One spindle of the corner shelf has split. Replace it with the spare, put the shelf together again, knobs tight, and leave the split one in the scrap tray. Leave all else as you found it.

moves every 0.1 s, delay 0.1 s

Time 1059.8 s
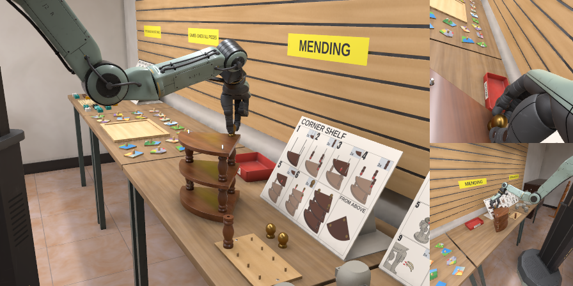C517 R512585566501600500517500599018t520537648i531574649m507574649r486552567e434540499

R500500500500482501500
R501500500500482501500
R500500500500481500500
R500500500500481500500
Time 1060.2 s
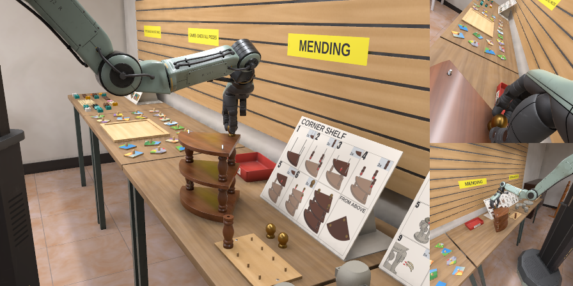C517 R512585566500600500488500599018t520537648i531574649m507574649r486552567e442534501

R501500501500482501500
R500500501500482501500
R500500500500481500500t501526491i497485495
R500500501500481500500
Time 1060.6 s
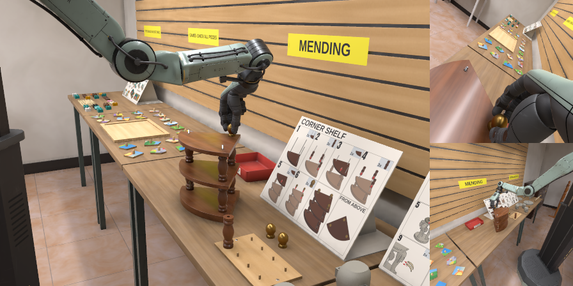C517 R512585566500600501460499592018t520537648i531574649m507574649r486552567e450526505

R500500501499482500500
R500500500499482500500
R500500500500482500500
R500500500500486500500
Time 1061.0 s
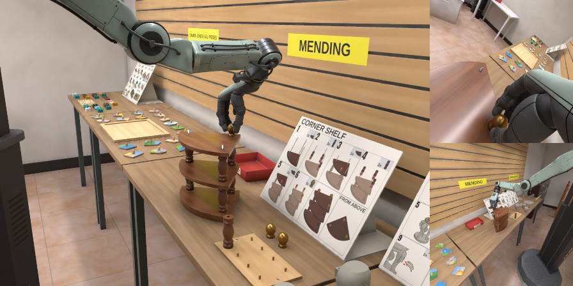C517 R512585566500600500436500576018t519537648i531574650m507574649r486552567e459516510

R500500501499490500500
hold
R500500500500498500500
hold
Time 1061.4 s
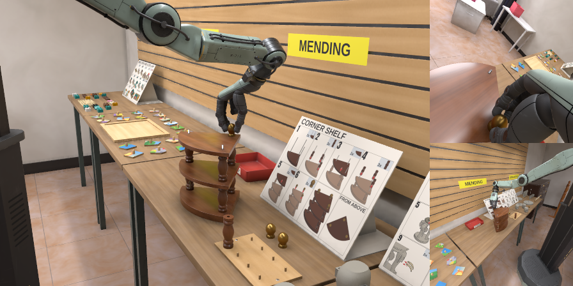C517 R512585566500600500424500565018t519537648i531573650m507574649r486552567e464507514

hold
R499500501t501519494i497489496m501493497
R499500502t500507498i499496499m500497499
Rt500500499i500501500m500501500
